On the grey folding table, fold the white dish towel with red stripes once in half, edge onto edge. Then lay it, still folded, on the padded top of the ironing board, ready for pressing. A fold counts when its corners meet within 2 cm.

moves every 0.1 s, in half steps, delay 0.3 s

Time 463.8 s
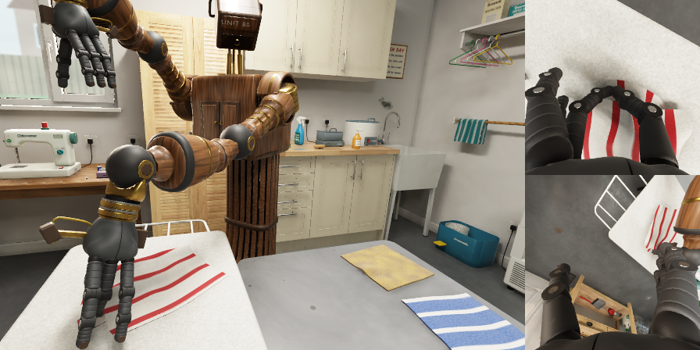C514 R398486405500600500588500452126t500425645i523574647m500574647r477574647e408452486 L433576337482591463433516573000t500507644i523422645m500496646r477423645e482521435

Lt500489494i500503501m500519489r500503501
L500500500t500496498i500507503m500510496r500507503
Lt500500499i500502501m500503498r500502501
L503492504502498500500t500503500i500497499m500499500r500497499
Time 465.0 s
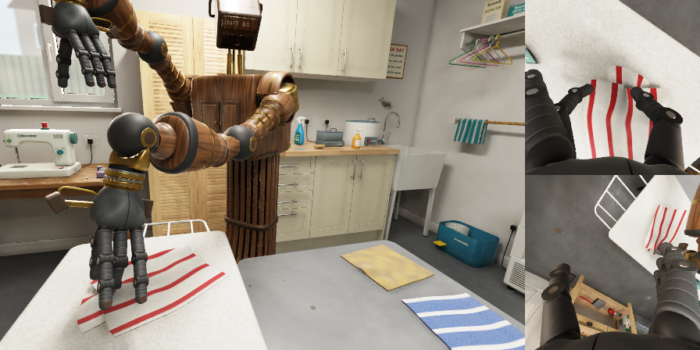C514 R398486405500600500588500452126t500425645i523574647m500574647r477574647e408453486 L437564342484595472430509571059t500539645i523401632m500462647r477402633e483522435

L509478525514498500500m500501500
R502498502 L507484521510498499500
hold
L498500504502500498500i500495495
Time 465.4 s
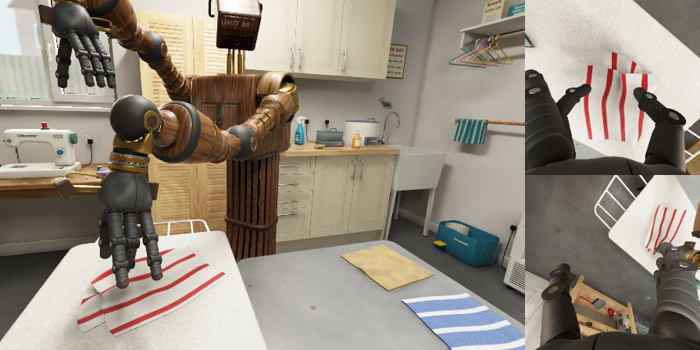C514 R398486405500600500588500452126t500425645i523574647m500574647r477574647e408453486 L439559348486597481428503569064t500541645i523402633m500460647r477398629e484522435

hold
hold
L499518494498506504500t500505500m500495500
R502498502 L500536486493512507500
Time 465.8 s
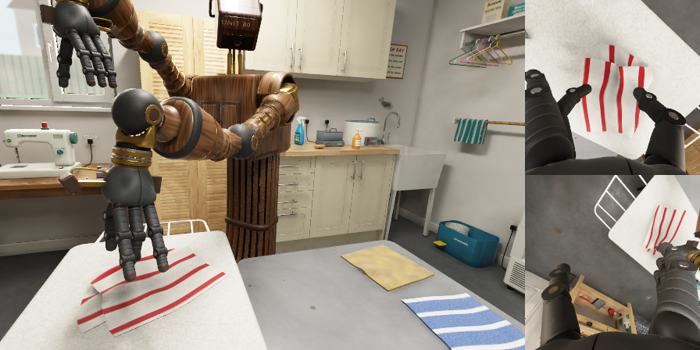C514 R398485405500600500588500452126t500425645i523574647m500574647r477574647e408452486 L440558350486598484428501569063t500541645i523402634m500461647r477398629e484521434

L502548482493514509500
L504548482493514509500
L504550486493512507500
L501548490495508505500
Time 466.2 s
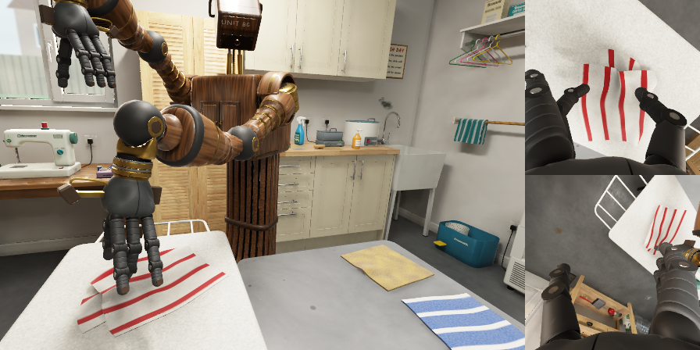C514 R398485405500600500588500452126t500425645i523574647m500574647r477574647e408452486 L439563348482597482432501573070t500544645i523402633m500457647r477398629e485522434

L499540496
L500530500
L500516502
hold
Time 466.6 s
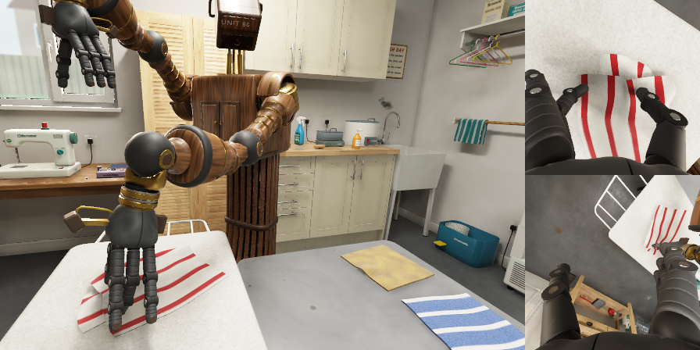C514 R398486405500600500588500452126t500425645i523574647m500574647r477574647e408452487 L439574345476595481437500578072t500546645i523402633m500456647r477398629e488525435

hold
hold
hold
L498500500
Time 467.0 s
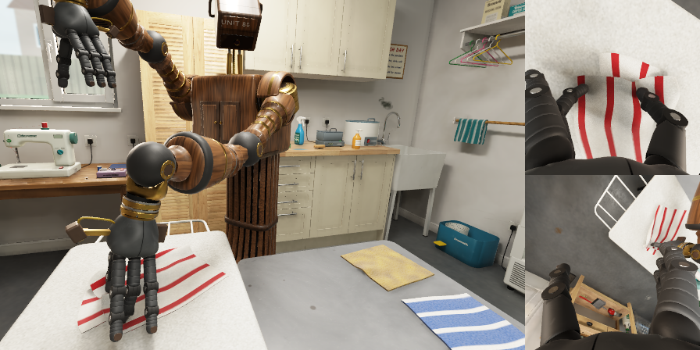C514 R398486405500600500588500452126t500425645i523574647m500574647r477574647e408452487 L439577345476595480437501578072t500546645i523402633m500456647r477398629e488526435

L496500499t500501500
hold
hold
hold
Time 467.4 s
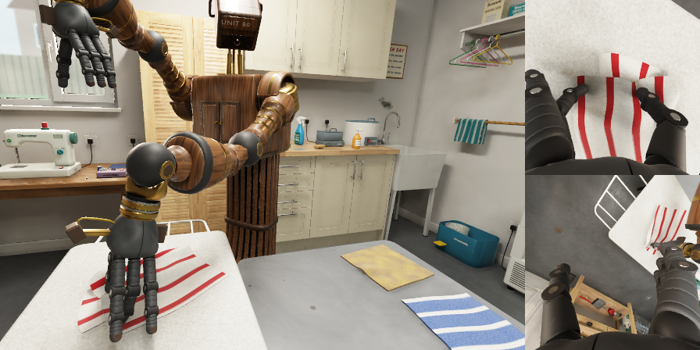C514 R398486405500600500588500452126t500425645i523574647m500574647r477574647e408452486 L439577345476595480437500578072t500546645i523402633m500456647r477398629e488526435

hold
L500500500
L500502500
R502496502 L500500502
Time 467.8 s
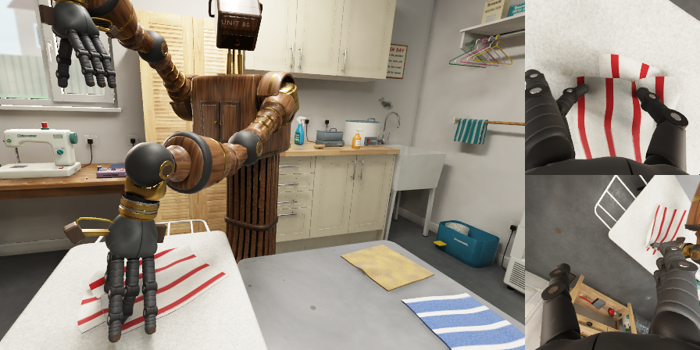C514 R398486405500600500588500452126t500425645i523574647m500574647r477574647e408452486 L439577345476595480437501578073t500546645i523402633m500456647r477398629e488525435

L500502502
L500504498
L501506496
Lt500499500
